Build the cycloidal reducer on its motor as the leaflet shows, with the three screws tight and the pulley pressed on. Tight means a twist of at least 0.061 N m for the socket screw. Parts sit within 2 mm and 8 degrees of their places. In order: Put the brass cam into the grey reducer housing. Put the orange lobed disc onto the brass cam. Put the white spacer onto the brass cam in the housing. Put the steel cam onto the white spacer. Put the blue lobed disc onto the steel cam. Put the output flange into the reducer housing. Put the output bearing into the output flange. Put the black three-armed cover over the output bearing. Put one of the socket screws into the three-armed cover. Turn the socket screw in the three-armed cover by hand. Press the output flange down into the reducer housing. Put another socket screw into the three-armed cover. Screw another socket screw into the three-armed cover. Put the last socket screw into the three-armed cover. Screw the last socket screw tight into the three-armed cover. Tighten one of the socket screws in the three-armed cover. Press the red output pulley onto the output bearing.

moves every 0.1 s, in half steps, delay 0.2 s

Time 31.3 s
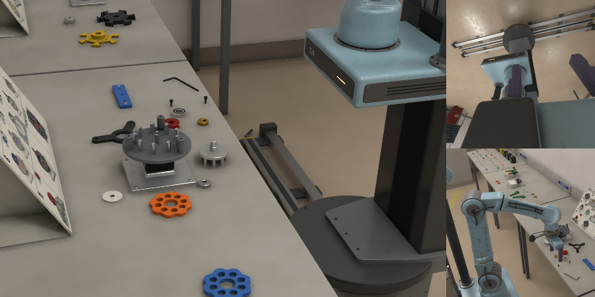C529 R516595694500600500471500596072e594521691

hold
B500503500
B500510500
B500520500
B500530500
B500540500
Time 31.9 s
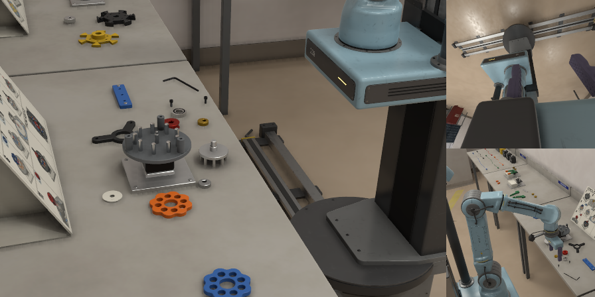C529 R517595691500600500471500596072e595521687

B500548501
B500553501
B500558500
B500562500
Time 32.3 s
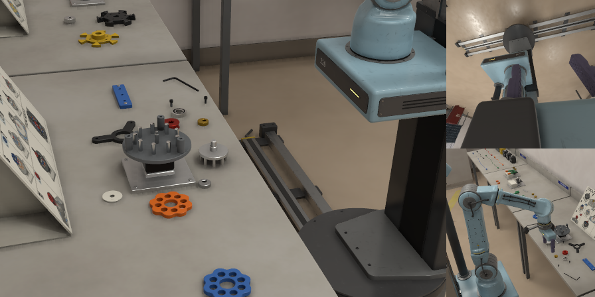C529 R522595671500600500471500596072e601521668

B500564500
B500565501
B500564501
B500560500
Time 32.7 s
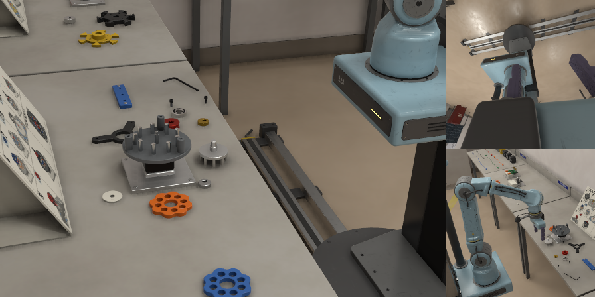C529 R530595647500600500471500596072e607521648

B500556500
B501551500
B501544500
B500535500
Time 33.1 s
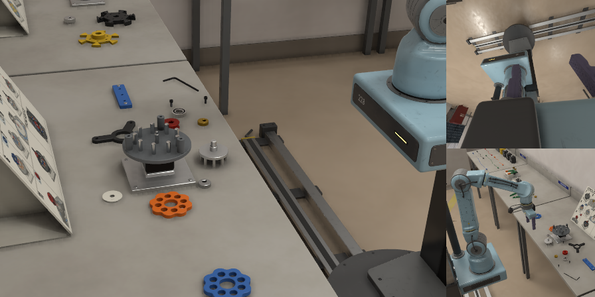C529 R538595619500600500471500596072e616521616

B500526501
B500517501
B500507500
hold
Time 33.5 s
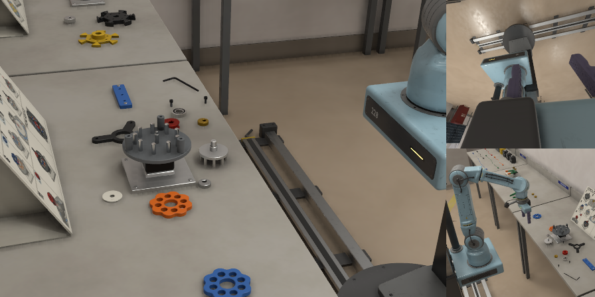C529 R541595608500600500471500596072e619521606

hold
hold
hold
hold
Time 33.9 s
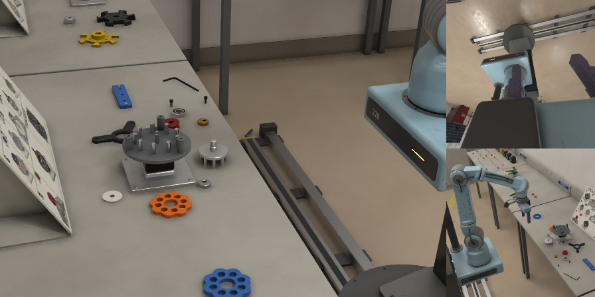C529 R541595608500600500471500596072e619521605

R476528494500494500473
R453556487500488500500
R443566484500488500500
R447564487500488500500
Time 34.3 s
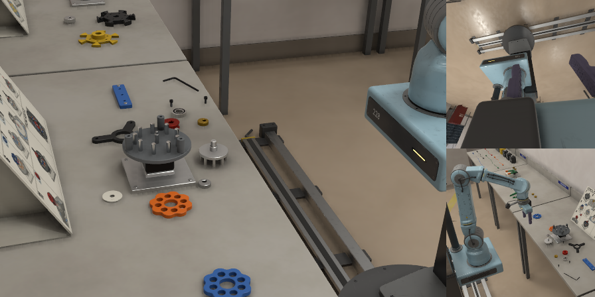C529 R538599607500600500468500595067e617521604

R449566487500488500500
R447568487500486502500
R449566487500486502500
R447564487500488500500
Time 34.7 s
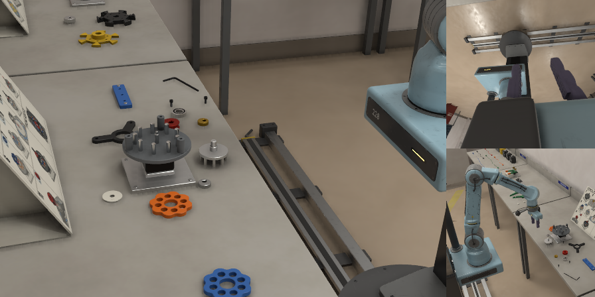C529 R526614604501600500459500591045e599523604

R445564486500488500500
R447566487500488502500
R449564487500488502500
R447562485500486502500
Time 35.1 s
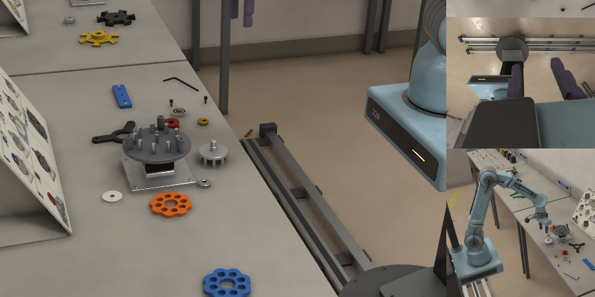C529 R513631601501600500449500586045e578531603

R447564483500486500500
R453560485500488500500
R471536490
hold
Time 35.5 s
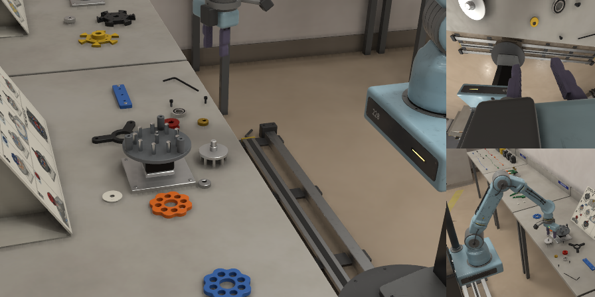C529 R502643598501600500441501581045e566537602

R500498500
hold
hold
hold
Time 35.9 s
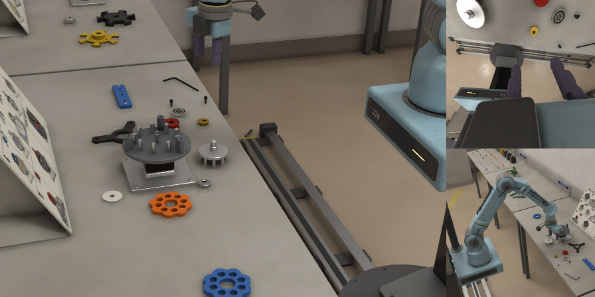C529 R500646597500600500440500580045e561540601

hold
R500500502
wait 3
R498536508500500500491
R493574514
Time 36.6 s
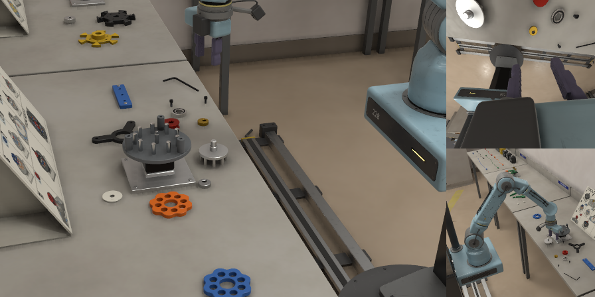C529 R500646597500600500440500580045e561540602

R491586517
R491582517
R491580517
R491576515
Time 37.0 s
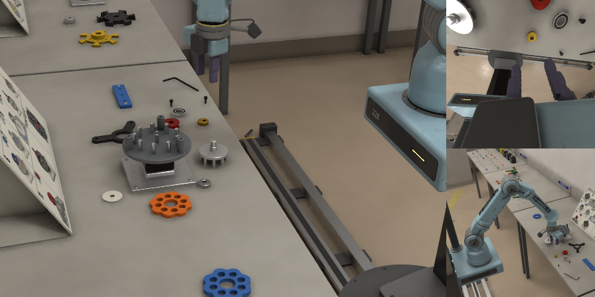C529 R499658599501600500440500580036e553546603

R495556510
R498538502
R500530498
R502526498
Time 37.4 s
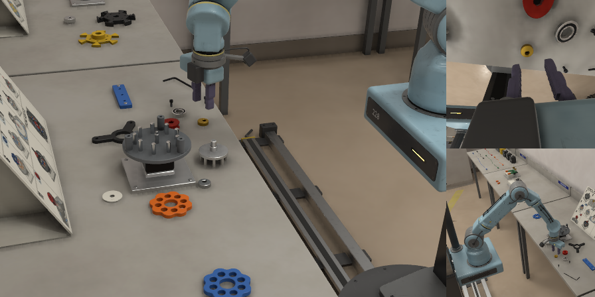C529 R497674603501600500440500580036e544556604

R502516500
hold
hold
hold
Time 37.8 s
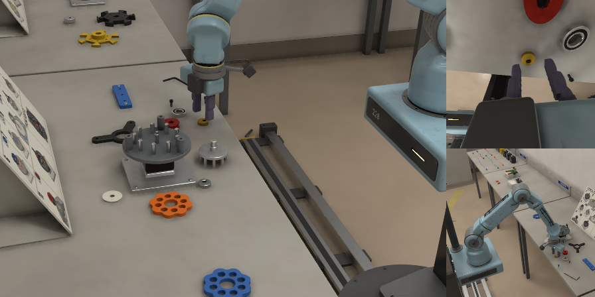C529 R497680602500600500440500580036e541559604

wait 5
R496504500
R494508498
R496510498
R500510498
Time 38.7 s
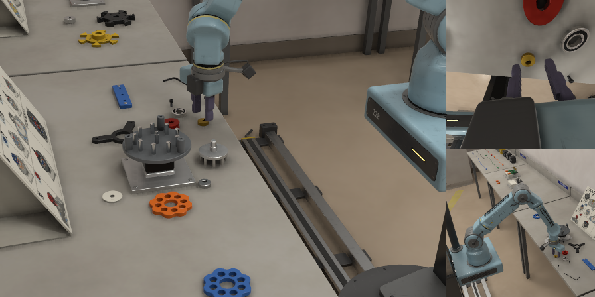C529 R497680602500600500440500580036e540560604

R500510500
R500510500
R498506500
hold
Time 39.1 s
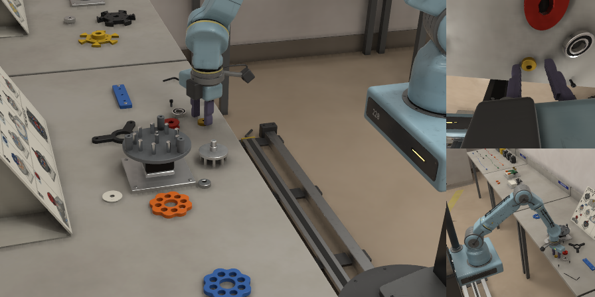C529 R496683602500600500440500580036e539562604

hold
hold
R502500500500500500484
hold
R500500500
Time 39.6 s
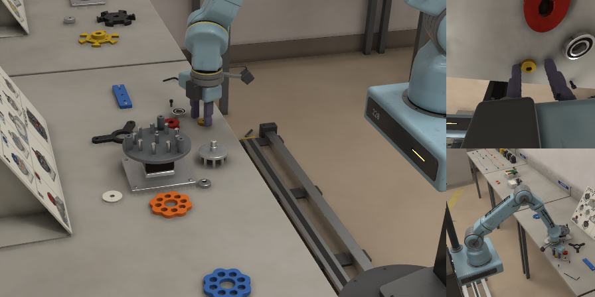C529 R496683602500600500440500580035e539562604

hold
R500500500500500500495
hold
hold
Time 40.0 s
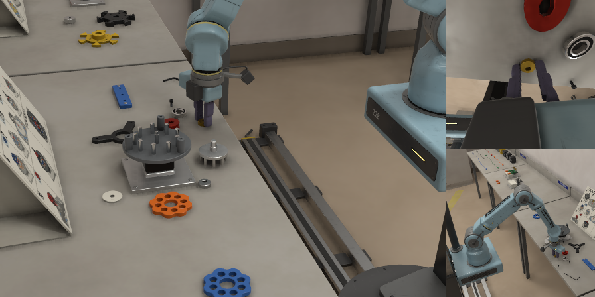C529 R496683602500600500440500580023e539562604

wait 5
R498476500
R496452498
R491442489500508500500
R483444477500518500500
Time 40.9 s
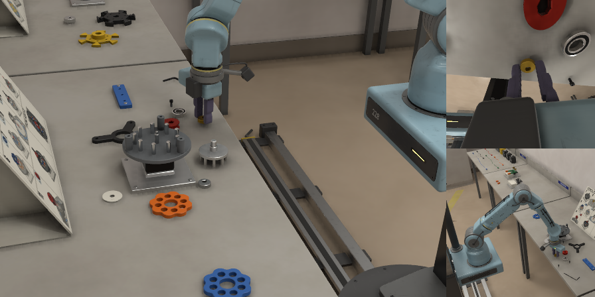C529 R496680602500600500440500580023e540561604

R482446473500522500500
R484446475500524500500
R484444475500524500500
R484446473500522500500
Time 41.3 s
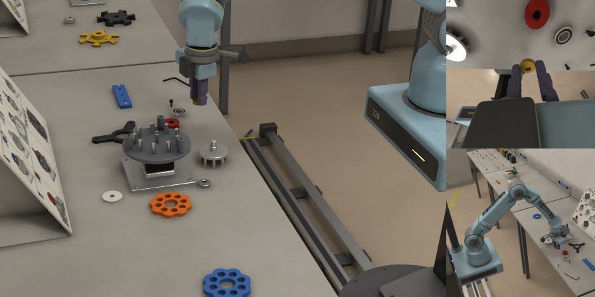C529 R493667597500600500451500587023e545554600

R482460465500524500500
R479474457500528500500
R479484453500530498500
R481486455500530500500
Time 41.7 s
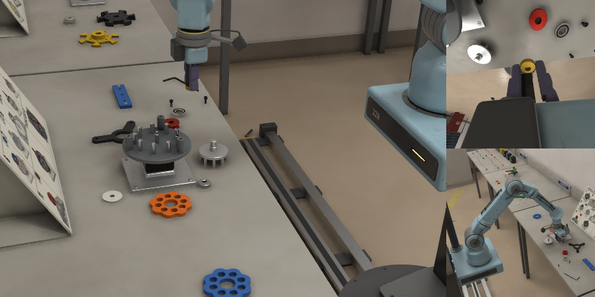C529 R489657590500600500469500595023e549551595

R479484457500530500500
R479482457500530500500
R477482454500530500500
R477482454500528500500
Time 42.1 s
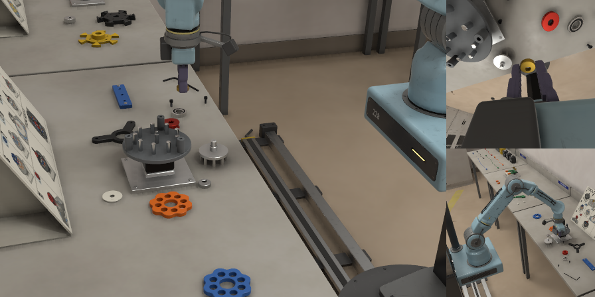C529 R484653579500600500495500600023e549553585

R477482454500528500500
R479484459500528500500
R486488475500518500500
R495496492
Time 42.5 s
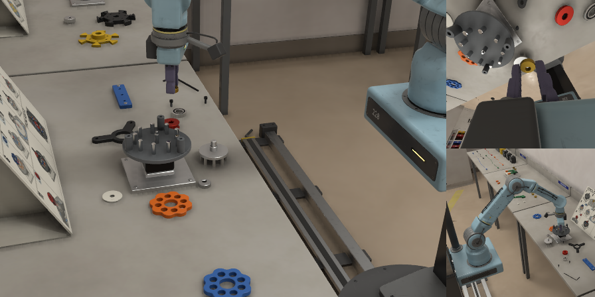C529 R479649570500600500514500599023e548555580

hold
hold
hold
hold
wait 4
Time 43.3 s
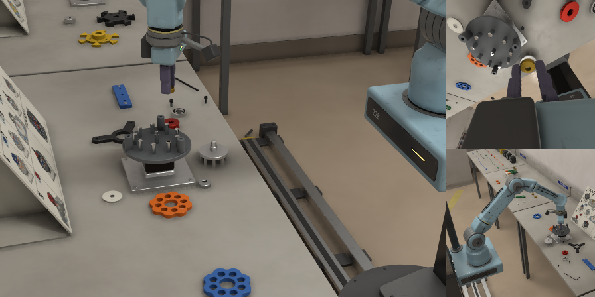C529 R478648568500600500519500598023e548556577

R496504494500514500500
R493508486500528500500
R493510482500534500500
R493508482500534502500
R491506481500532502500
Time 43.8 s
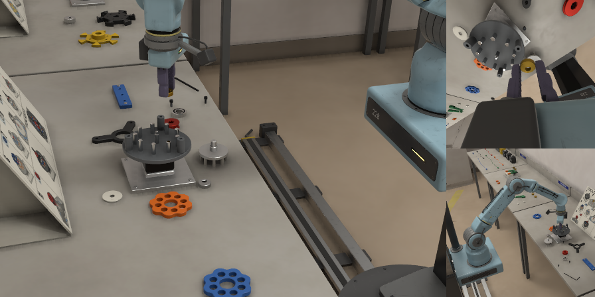C529 R477650566500600500536500593023e547558574

R491508481500534500500
R493508484500534500500
R493506484500532500500
R491508483500532500500
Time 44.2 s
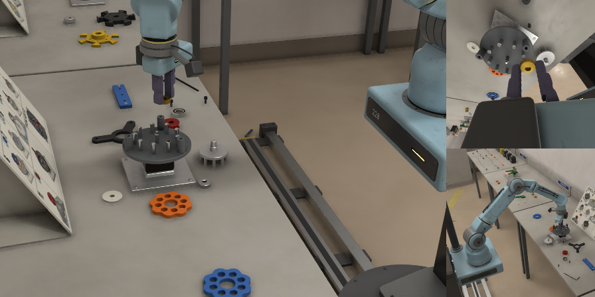C529 R475651562500600500559500581023e547561570

R491510481500532500500
R491508481500534500500
R493510482498534500500
R493516484498534500500
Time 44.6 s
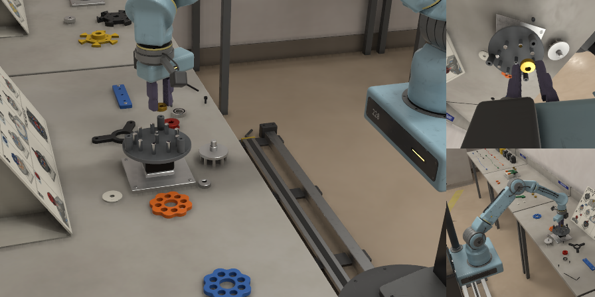C529 R473653558500600500575500566023e546564567

R495522486500536500500
R495524484500534500500
R497522486500532500500
R498514494500520500500
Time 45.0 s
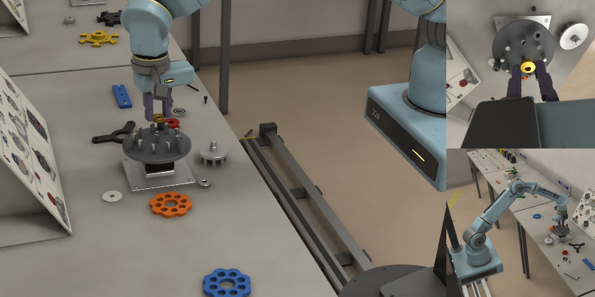C529 R472657554500600500590500544023e545569562

hold
hold
hold
hold
R500500500
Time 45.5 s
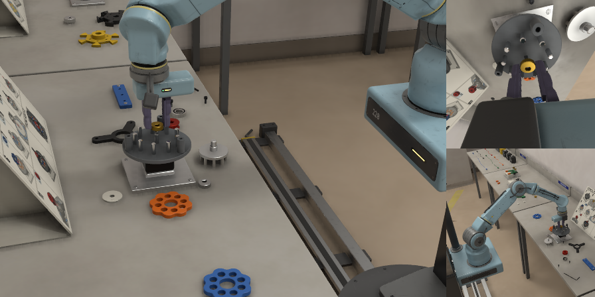C529 R472659553500600500595500533023e544572560

hold
hold
R500502498500502500500
R498504496
R498508496
R500510498
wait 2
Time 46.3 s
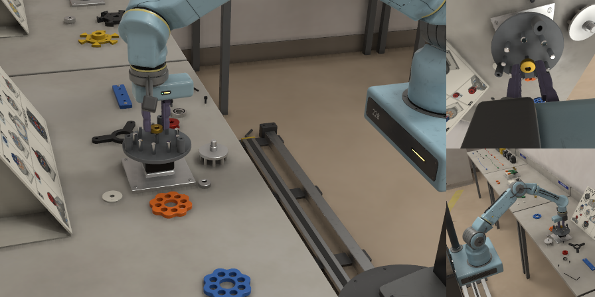C529 R471661552500600500595500532023e544573559

R500500500
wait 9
R498500502
R498502502
R500506500
R500506498
R500504498
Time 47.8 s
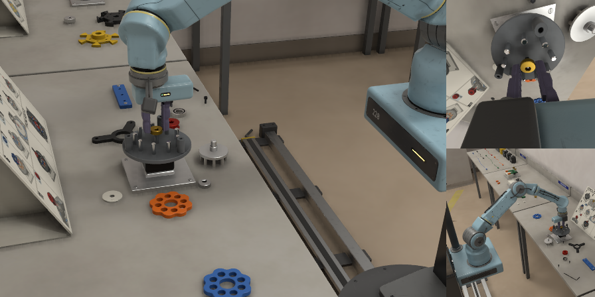C529 R471661553500600500595500532023e544573559

R500506500
R500508500
R500508500500502500500
R500506500
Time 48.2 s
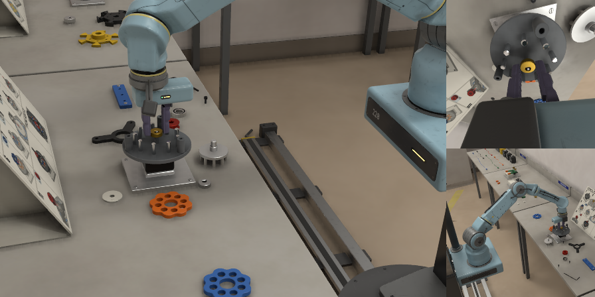C529 R471663552500600500595500532023e543574559

R500506500
R500506500
R502506500
R502506500
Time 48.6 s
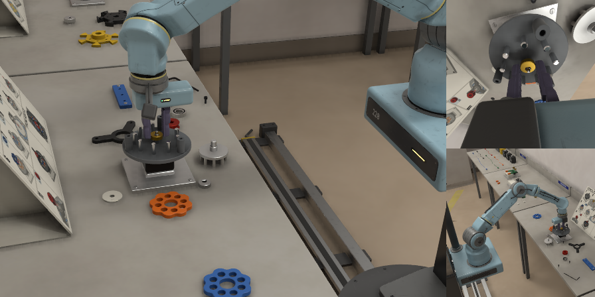C529 R471664552500600500595500531023e543574559

R500506500
R500508500
R500508500
R500506500
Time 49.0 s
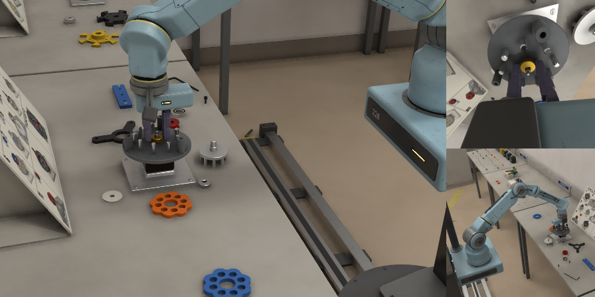C529 R471665552500600500595500531023e543575559

R500504500
hold
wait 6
R500504500500500500514
R500502500500500500505
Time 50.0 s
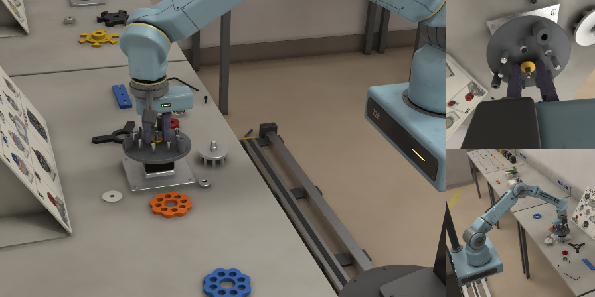C529 R471666552500600500595500531023e542576558

R498500500
R498496500
R498490500
R500478500
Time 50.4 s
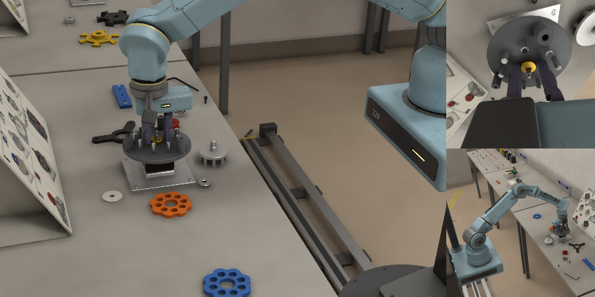C529 R471667552500600500595500531028e542576558

R500456500
R500442500
R500460500
R500486500
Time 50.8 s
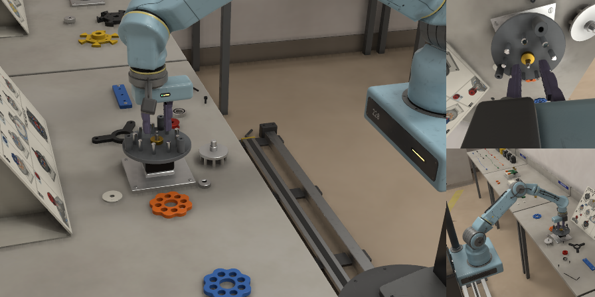C529 R471658552500600500595500531028e544571559

hold
hold
R500494470500500500540
R500488442500500500540
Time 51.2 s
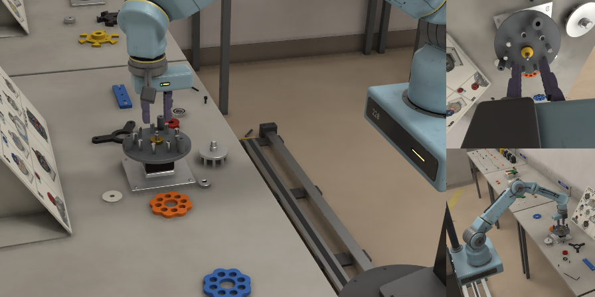C529 R471656552500600500595500531028e545571560

R500486430500498500540
R502486438
R502490464500500500500
R501496486
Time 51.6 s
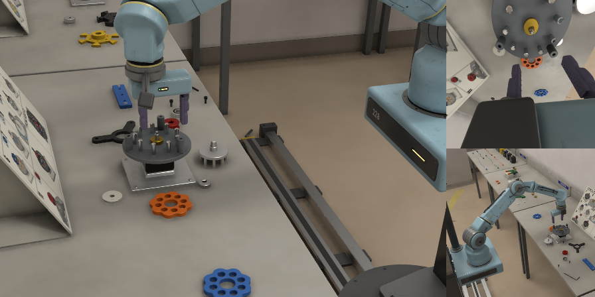C529 R471653541500600500595500532068e546573556

hold
hold
hold
hold
hold
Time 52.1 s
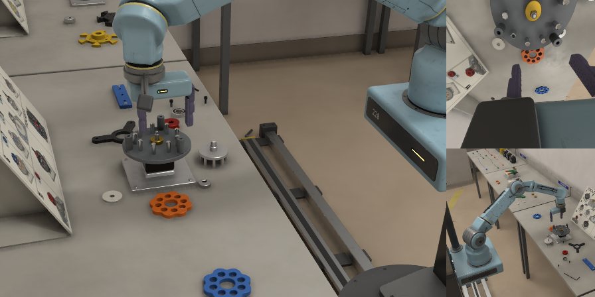C529 R471653538500600500595500532072e546574554

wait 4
R506510474
R511522449
R512528435
R508530440
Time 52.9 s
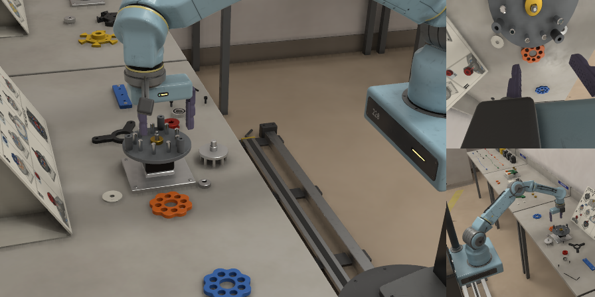C529 R472655532500600500595500532072e547576551

R505548460
R501566480
R499570492
R500570494
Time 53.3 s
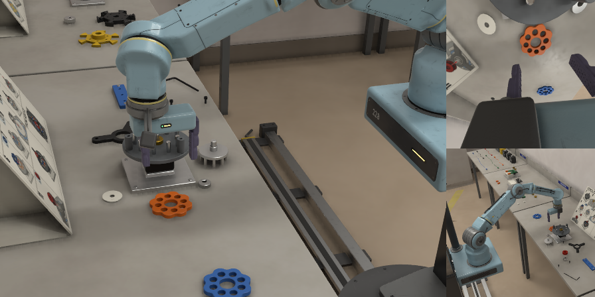C529 R473663523500600500595500532072e546582547

R500552496
R500536500
R500528500
R502526500
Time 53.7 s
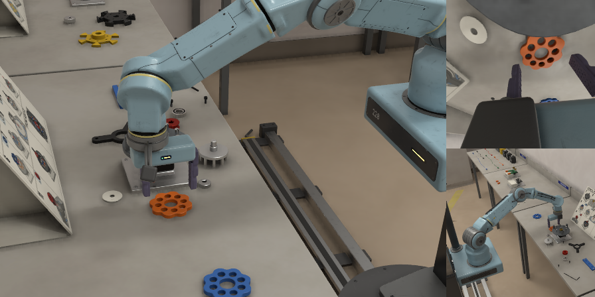C529 R473677522500600500595500532072e544591544

R500516500
hold
hold
hold
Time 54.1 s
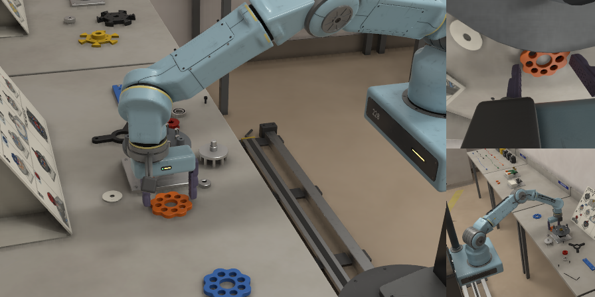C529 R473681522500600500595500532072e543593544

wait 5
R514500505500500500461
R527500510
R529498510
R527500512
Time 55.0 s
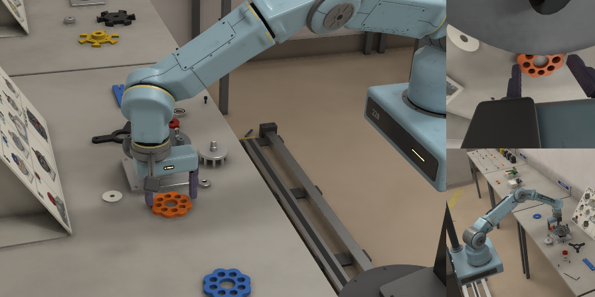C529 R476681523500600500595500532053e545590544

R533502512
R537504510
R526504508
hold
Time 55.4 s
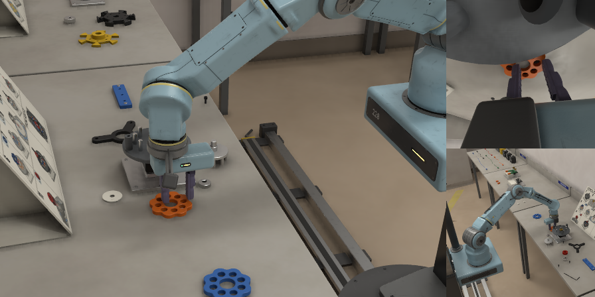C529 R484681526500600500595500532033e549584543

hold
hold
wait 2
R498502498
hold
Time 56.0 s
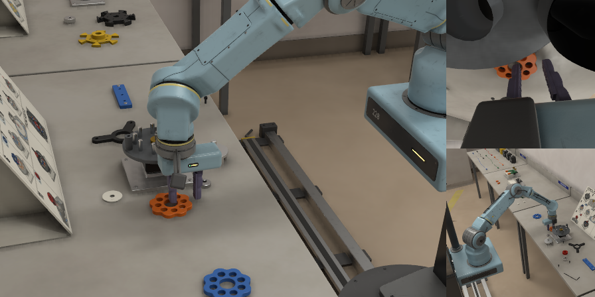C529 R485681526500600500595500532033e549583543

hold
hold
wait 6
R500504500
R500506500
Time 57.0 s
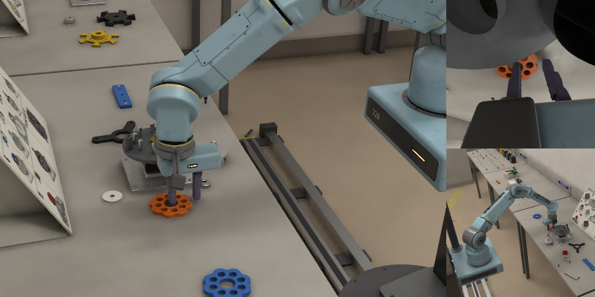C529 R484682526500600500595500532033e549584543

R500506500
R500504500
hold
hold
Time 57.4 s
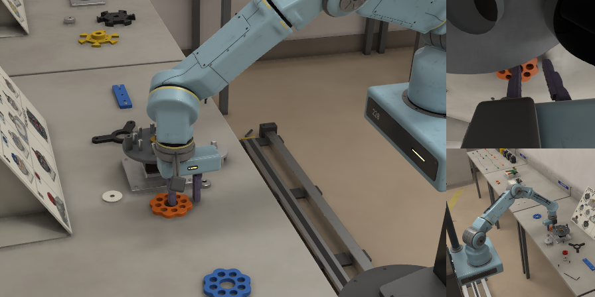C529 R484683526500600500595500532033e549584543

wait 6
R500500500500500500488
hold
hold
hold
hold
